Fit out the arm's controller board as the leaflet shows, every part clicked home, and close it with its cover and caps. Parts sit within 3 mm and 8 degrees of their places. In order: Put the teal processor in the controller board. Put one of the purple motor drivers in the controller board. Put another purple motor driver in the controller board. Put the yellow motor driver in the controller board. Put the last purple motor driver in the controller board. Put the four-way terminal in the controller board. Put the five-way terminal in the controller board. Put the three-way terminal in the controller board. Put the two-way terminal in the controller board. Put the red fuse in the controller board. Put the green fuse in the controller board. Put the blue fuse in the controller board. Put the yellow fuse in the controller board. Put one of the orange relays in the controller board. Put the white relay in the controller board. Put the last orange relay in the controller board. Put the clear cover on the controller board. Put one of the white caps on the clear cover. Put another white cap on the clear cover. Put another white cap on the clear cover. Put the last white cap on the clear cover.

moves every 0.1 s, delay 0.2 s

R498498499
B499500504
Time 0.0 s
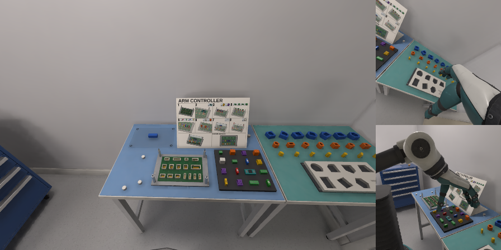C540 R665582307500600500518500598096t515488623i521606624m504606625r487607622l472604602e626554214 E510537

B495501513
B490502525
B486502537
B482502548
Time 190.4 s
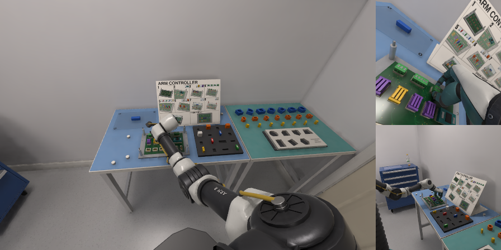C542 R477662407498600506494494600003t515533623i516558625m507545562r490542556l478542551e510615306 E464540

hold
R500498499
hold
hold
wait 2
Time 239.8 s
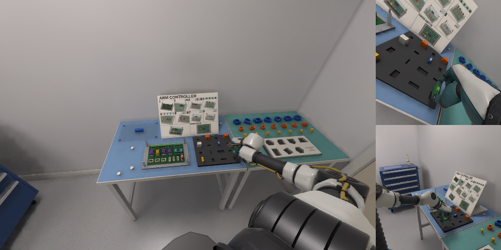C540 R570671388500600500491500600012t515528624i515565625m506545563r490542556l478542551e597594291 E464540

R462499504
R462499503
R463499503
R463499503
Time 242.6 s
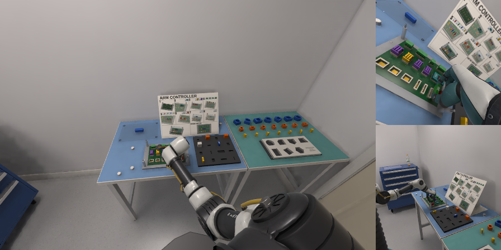C540 R488676387500600500491500600012t515528624i515565625m506545563r490542556l478542551e523630289 E464540

hold
R500499499
R500500498500501501500
R501500498
R501500498
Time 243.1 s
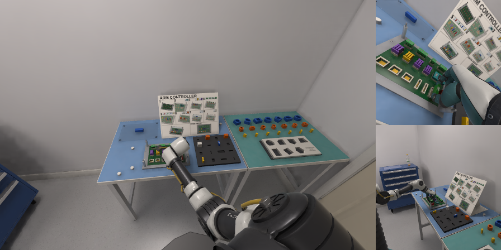C540 R488676387500600500491500600012t515528624i515565625m506545563r490542556l478542551e523630289 E464540

R500500498
R500501498
R500501498
R500501498
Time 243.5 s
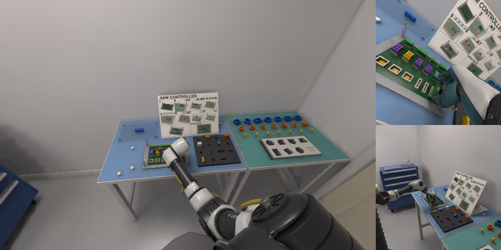C540 R488677386499600500491500600012t515528624i515565625m506545563r490542556l478542551e523630288 E464540

hold
hold
hold
hold
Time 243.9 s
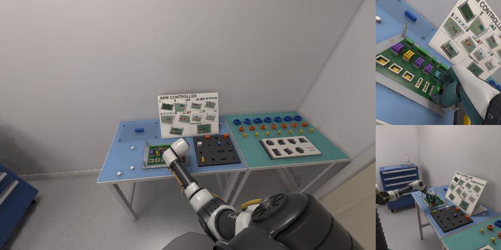C540 R488678386499600500491500600012t515528624i515565625m506545563r490542556l478542551e523630288 E464540

hold
R500499498
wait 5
R500500498
hold
R500500499
R500500499
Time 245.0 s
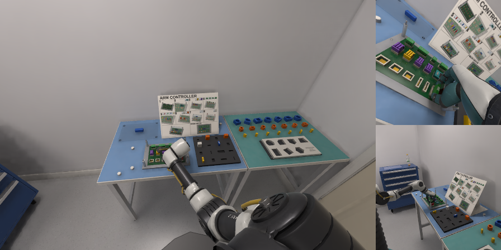C540 R488678386499600500491500600012t515528624i515565625m506545563r490542556l478542551e523630288 E464540

R500501499
hold
R500501499499499500500
R500498499500500500500
hold
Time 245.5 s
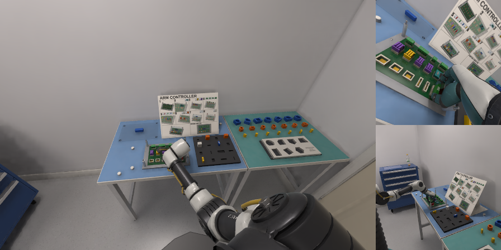C540 R488678386499600500491500600012t515528624i515565625m506545563r490542556l478542551e523630288 E464540

hold
hold
hold
hold
R499499499
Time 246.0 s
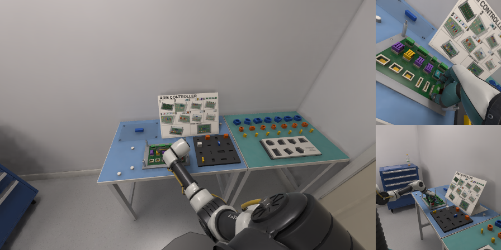C540 R488678386499600500491500600012t515528624i515565625m506545563r490542556l478542551e523630288 E464540

R499499499500499500500
R500500499
hold
hold
R500500500
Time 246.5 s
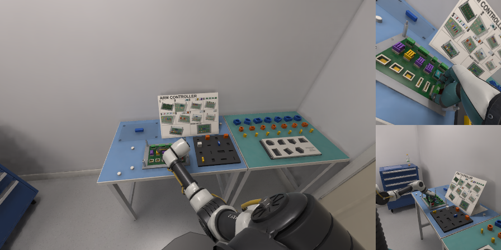C540 R488678386499600500491500600012t515528624i515565625m506545563r490542556l478542551e523630288 E464540

hold
hold
hold
hold
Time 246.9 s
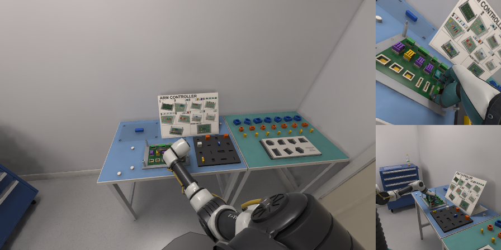C540 R488678386499600500491500600012t515528624i515565625m506545563r490542556l478542551e523630289 E464540

hold
hold
R500500499500500500500
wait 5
R499499500
hold
hold
R500499500500500501500
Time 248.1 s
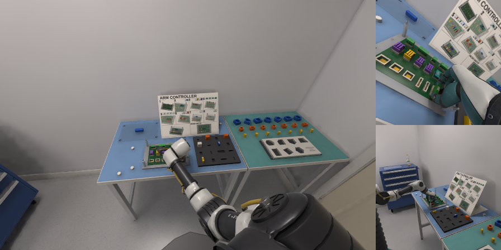C540 R488678386499600499491500600012t515528624i515565625m506545563r490542556l478542551e523630289 E464540

hold
hold
hold
hold
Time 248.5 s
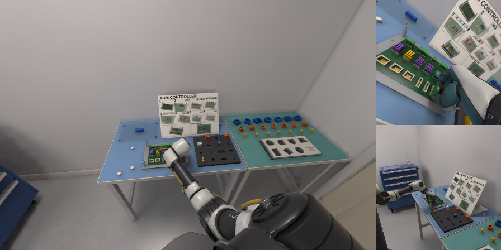C540 R488678386498600499491501600012t515528624i515565625m506545563r490542556l478542551e524630289 E464540

hold
hold
R499498500
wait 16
R500499500t503531487i505471488
R500502500t504534486i506469486
R500504500
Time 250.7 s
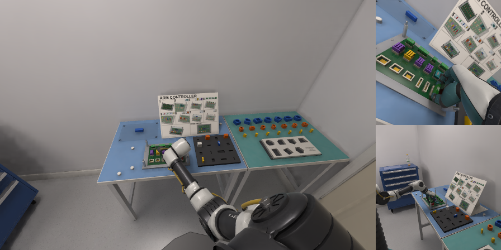C540 R488678386498600499491501600012t515528624i515565625m506545563r490542556l478542551e523630289 E464540

R500505499501500499500
R500505499
R500506499
R500506499
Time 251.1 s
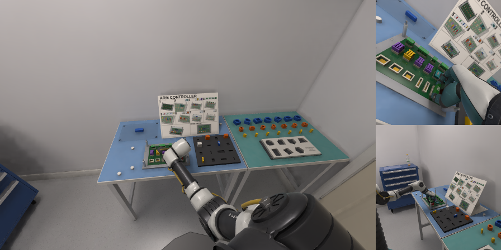C540 R488679387498600500491500600011t515528624i515564625m506545563r490542556l478542551e523630289 E464540

R500507498
hold
R500507499
R500506499
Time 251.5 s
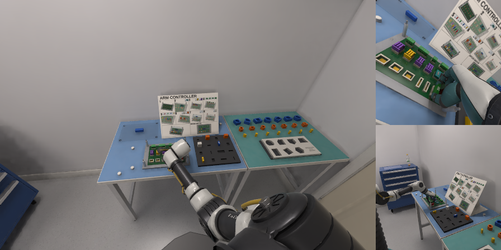C540 R488679387498600501491499600011t515528624i515564625m506544563r490542556l478542551e523630289 E464540

R500505499
R500506499
R500507499
hold
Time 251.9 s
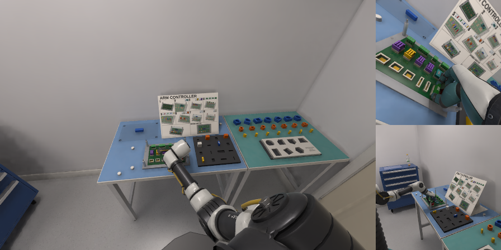C540 R488680387498600501491499600011t515528624i515564625m506544563r490542556l478542551e523630289 E464540

hold
R501508499
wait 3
R500506498
R500504498
R501502498
R501501498
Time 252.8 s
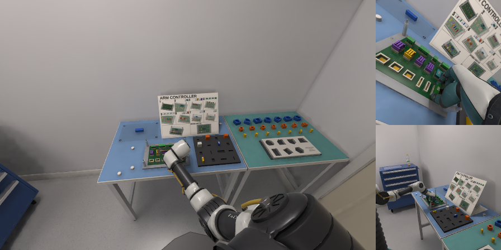C540 R488680387498600501491499600011t515528624i515564625m506544563r490542556l478542551e523630289 E464540

R500500498
hold
R500500499
hold
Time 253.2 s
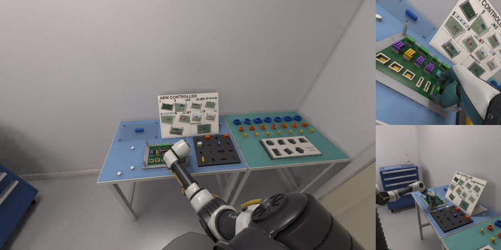C540 R488680386499600500491500600011t516528624i515564625m506544563r490542556l478542551e524630288 E464540

hold
Rt501518495i503484495
Rt500499500i500499500
Rt500498500i500502500
Rt500496500i500504500
Rt500492500i500508500m500500502r500499502l500499501
Ri500509500m500499506r500497503l500499504
Rt500496500i500505500m500500507r500498506l500499503
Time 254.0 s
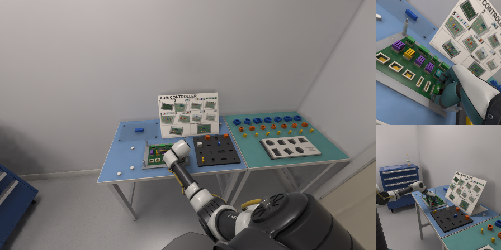C540 R488680386499600500491500600016t516525624i515567625m506545563r490542556l478542551e523630288 E464540

Ri500501500m500500506r500499504l501499505
Rm500500506r500500503l500500503
Rt500501500r500500502l500500503
Rr500500502l500500502
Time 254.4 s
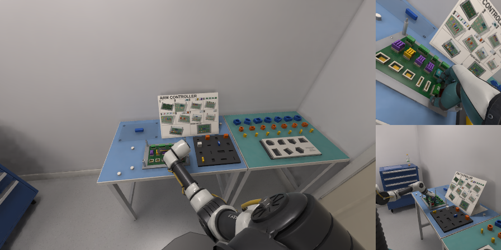C540 R488681386499600500491500600026t515519624i515575625m506544570r490540561l478540555e523630288 E464540

Rr500500502
Rr500500502
Rr500500502l500499501
R500496498
R500493498l501499501
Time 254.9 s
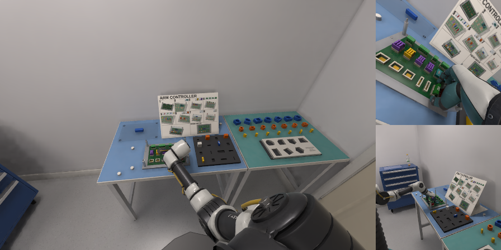C540 R488681386499600500491500600024t515520624i515574625m506544574r490540565l478540558e523630288 E464540

R500489499
R500484499
R500479500
R502477501t500499500
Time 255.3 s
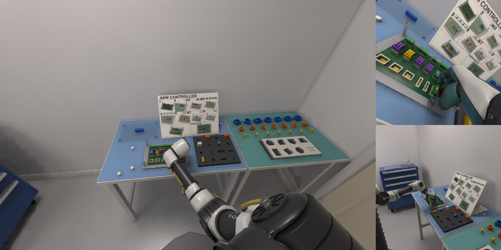C540 R488678386499600500491500600024t515520624i515574625m506544574r490540566l479539560e524630288 E464540

R509480508
R517486514500500499500
R524491521
R527495523
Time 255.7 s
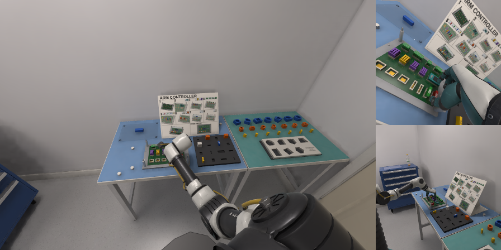C540 R491670388499600500491500600025t515519624i515574625m506544574r490540566l479539560e525630290 E464540

R530496523500500499500
R532498519
R533498516
R535498513
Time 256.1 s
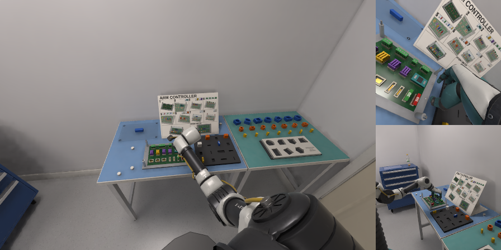C540 R502669397500600500491500600025t515519624i515574625m506544574r490540566l479539560e532627297 E464540

R535498512
R535499511
R535499511
R536498510
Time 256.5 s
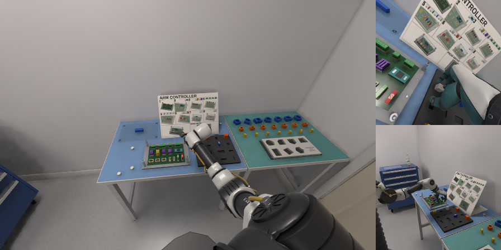C540 R516669403500600500491500600025t515519624i515574625m506544574r490540566l479539560e542623302 E464540

R536497511
R535497511
R535498511
R536499510
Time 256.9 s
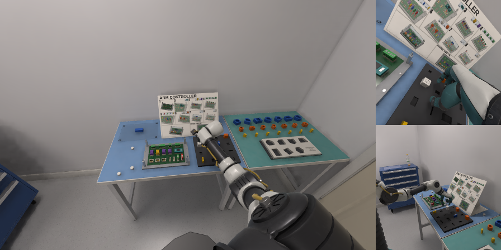C540 R531669408500600500491500600025t515519624i515574625m506544574r490540566l479539560e551620305 E464540

R536499510
R534499510
R527503508
R521507505
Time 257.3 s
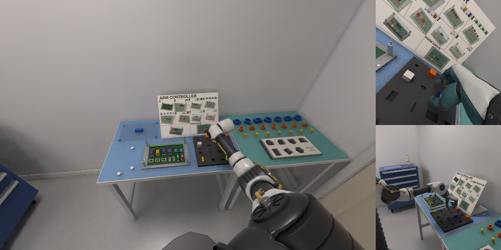C540 R546670413500600500491500600025t515519624i515574625m506544574r490540566l479539560e558615308 E464540

R515510502
R510510500
R506508499
R503504499
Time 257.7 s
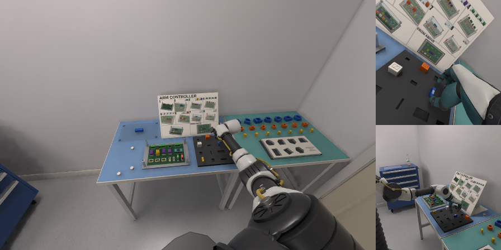C540 R554673415500600500491500600025t515519624i515574625m506544574r490540566l479539560e559611311 E464540

R501501499
hold
hold
hold
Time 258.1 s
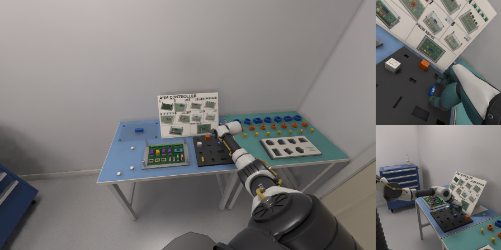C540 R555676415500600500491500600025t515519624i515574625m506544574r490540566l479539560e558611312 E464540

hold
hold
R499496498
hold
R500497499
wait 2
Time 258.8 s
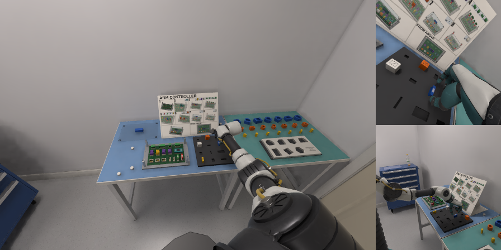C540 R555675415500600500491500600025t515519624i515574625m506544574r490540566l479539560e558611312 E464540

hold
R499500498
R499502499
R499505499500500501500
R499506499
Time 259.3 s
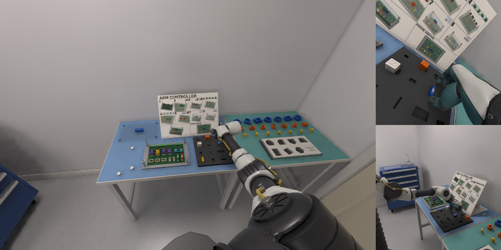C540 R555676415500600500491500600025t515519624i515574625m506544574r490540566l479539560e558611312 E464540

R499508498
R499507499
R499506499
R500504498
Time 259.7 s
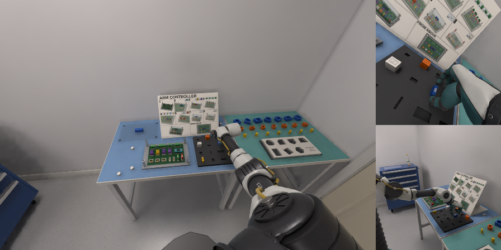C540 R555679415499600500491500600025t515519624i515574625m506544574r490540566l479539560e555611313 E464540

R500501498
hold
hold
Rt500505500i500495500
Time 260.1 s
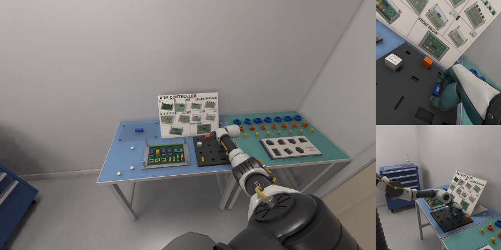C540 R555682415499600500491500600025t515519624i515574625m506544574r490540566l479539560e553611314 E464540

hold
Rt500505500i500495500
Rt500504500i500495500
Rt500504500i500495500
Rt499500500i500495500
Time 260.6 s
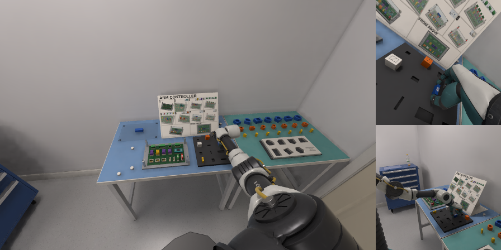C540 R555682415499600500491500600018t516524624i515570625m506544574r490540566l479539560e553611314 E464540

Ri500495500
Rt500505499i500496499
Rt501516496i501488496m500500498r500501498l500501498
Rt502526492i503480492m500500497r500500497l500500497
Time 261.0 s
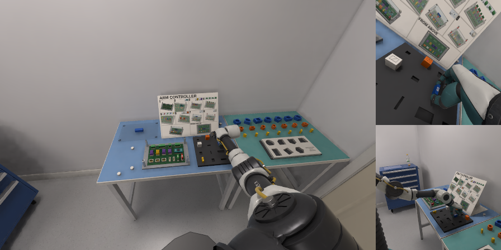C540 R555682415499600500491500600016t515524625i515565626m506544574r490540566l479539560e553611314 E464540

Rt503527491i504477491m500500497
Ri504477491m500500497r500500497l501500497
Rm500500497r500500497
Rm500500497l501501498
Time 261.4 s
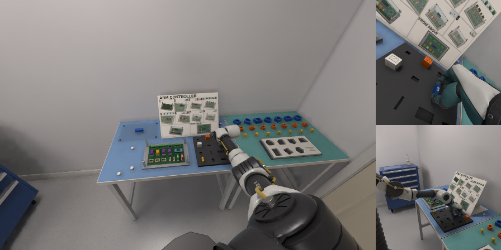C540 R555682415499600500491500600012t515527624i515564625m506544571r490540563l479539557e553611314 E464540

Rm500500497r500500497l500500498
hold
R500496499m500500497r499501497l500500498
R500495499
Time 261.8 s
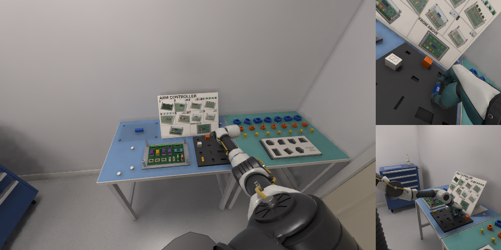C540 R555682415499600500491500600012t515527624i515564625m507544567r491540559l479540554e553611314 E464540

R500493499m500500497l500501498
R500492499
R499492499m500501498r500501499l500501499
R499493499
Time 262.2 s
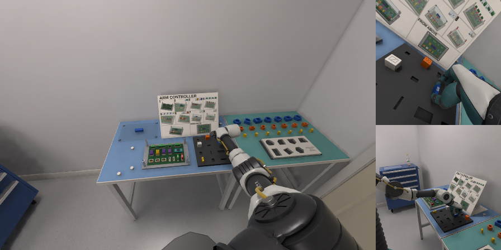C540 R555681416500600500491500600012t515527624i515564625m507544564r490541557l479540552e554611314 E464540

R499493497
R499493497i504476491r500502499l500501499
R499491497
R498487498
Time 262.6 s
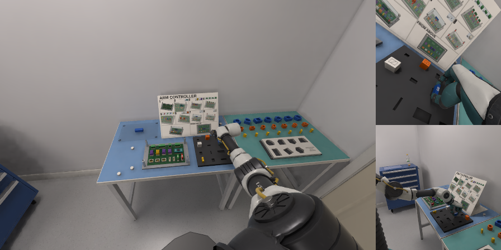C540 R555678415500600500491500600012t515527624i515564625m507545563r490541556l478541551e555611313 E464540

R497483497
R495481495
R489482493
R479488491
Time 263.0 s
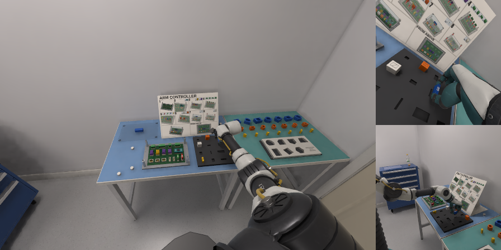C540 R554674415500600500491500600012t515527624i515564625m507545563r490543556l478542550e558611312 E464540

R471493489
R465496488
R464497488
R464499488
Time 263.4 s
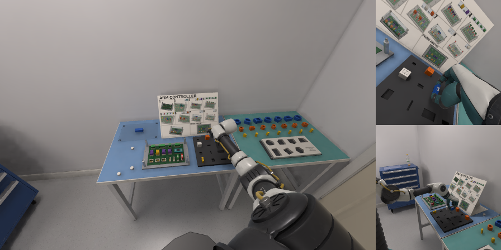C540 R545670412500600500491500600012t515527624i515564625m507545563r490543556l478542550e559614308 E464540

R465499487
R464498487
R464498488
R464497488
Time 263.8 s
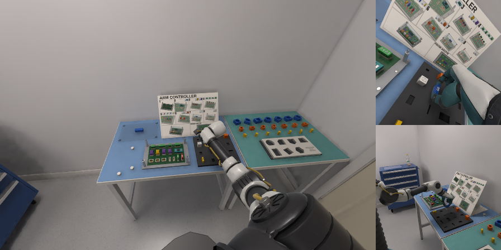C540 R531670407500600500491500600012t515527624i515564625m507545563r490543556l478542550e553619305 E464540

R464497487
R464497487
R464497487
R464498486
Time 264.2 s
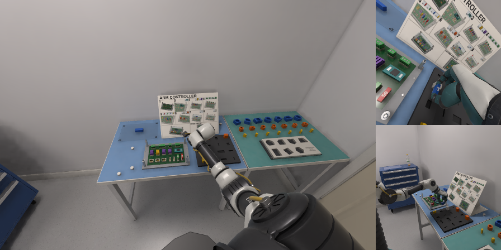C540 R516670403500600500491500600012t515527624i515564625m507545563r490543556l478542550e544623302 E464540

R465499485
R465499484
R466498483
R467498481
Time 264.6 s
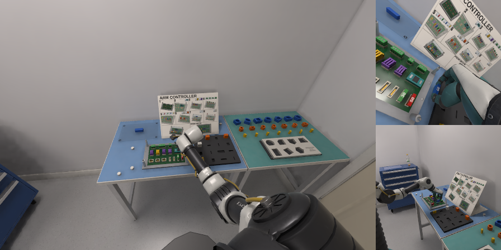C540 R502670398500600500491500600012t515527624i515564625m507545563r490543556l478542550e534626299 E464540

R469499480
R470500480
R474503482
R482508487
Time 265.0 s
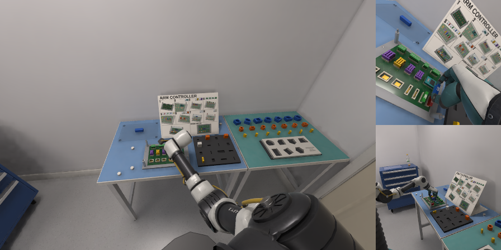C540 R489670391499600500491500600012t515527624i515564625m507545563r490543556l478542550e524628294 E464540

R491512491
R496513494
R499510495501500500500
R499507496
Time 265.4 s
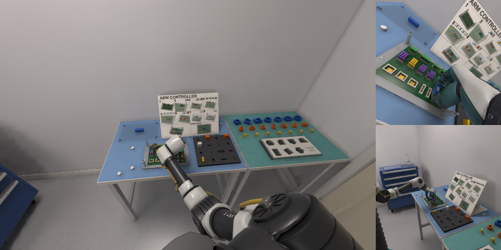C540 R482674386500600500491500600012t515527624i515564625m507545563r490543556l478542550e518629289 E464540

R499504497
hold
hold
hold
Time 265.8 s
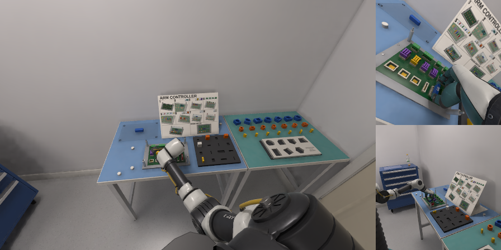C540 R482677385500600500491500600012t515527624i515564625m507545563r490543556l478542550e518630288 E464540

hold
hold
R501498499
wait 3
R500499499
R500499500
R500500500500500501500
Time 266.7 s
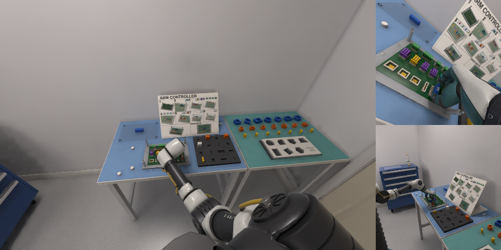C540 R482677385500600500491500600012t515527624i515564625m507545563r490543556l478542550e518630288 E464540

R499500500
R500500500
R500500500
hold
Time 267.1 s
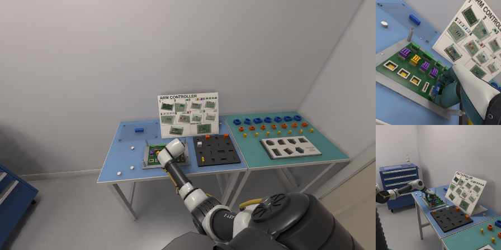C540 R482678386499600500491500600012t515527624i515564625m507545563r490543556l478542550e518630288 E464540

hold
R500499499
R500500499
hold
R500501499
hold
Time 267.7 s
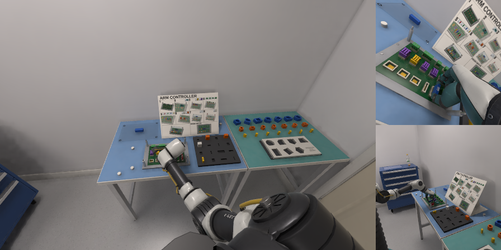C540 R482678386499600500491500600012t515527624i515564625m507545563r490543556l478542550e518629288 E464540

R500498499
hold
hold
hold
